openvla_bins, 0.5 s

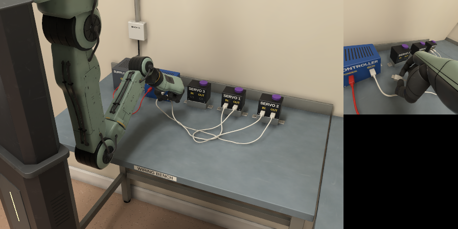R -10 -61 1562, -8 60 79, 97 -15 20, 3, tips 21 40 129, 25 70 132, 8 54 76, -14 51 67. Base. Camera 861, 0 -84 -54

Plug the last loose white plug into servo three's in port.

158 128 136 128 187 165 0 128 128 128 128 128 128 128 128 128 128 128 128 128 128 128
